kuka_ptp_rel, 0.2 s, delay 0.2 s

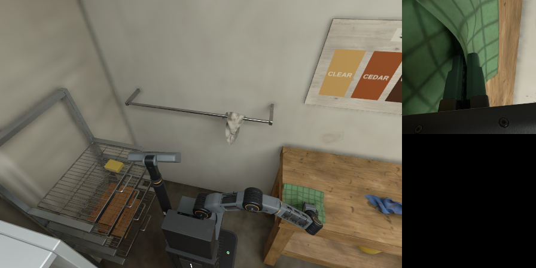R joints 89 50 69 65 77 -25, 233 -575 938, 88 0 -48, 48 1 88, 2. Torso joints 416. Camera -519 -208 2147, 69 23 -69, 27 -96 -5

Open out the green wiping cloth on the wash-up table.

PTP_REL {A1 0.13, A2 0.07, A3 -0.03, A4 -0.04, A5 0.10, A6 -0.08}
GRIP(0.0)
